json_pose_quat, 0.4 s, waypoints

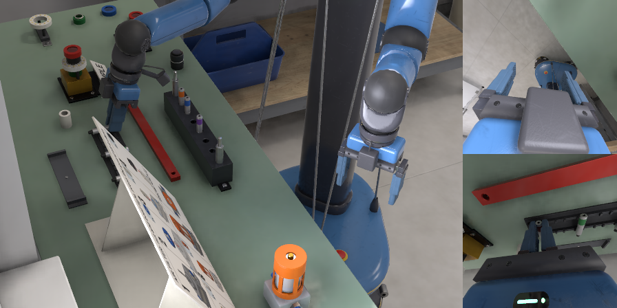R 511 -303 882, 20 -16 -97, 60 80 -1, 11. L 519 299 981, 0 0 -100, 0 -100 0, 94. Base. Camera 1588 572 1980, -67 -35 -65, -49 87 2
{"right": {"position": [0.511, -0.303, 0.882], "rotation": [0.123, 0.316, 0.940, -0.044], "gripper": 0.011}, "left": {"position": [0.519, 0.299, 0.981], "rotation": [0.000, 1.000, 0.000, 0.000], "gripper": 0.094}, "base": [0.000, 0.000, 0.000]}

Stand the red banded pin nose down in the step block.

{"right": {"position": [0.506, -0.282, 0.938], "rotation": [0.119, 0.186, 0.967, -0.123], "gripper": 0.000}, "left": {"position": [0.520, 0.299, 0.981]}}
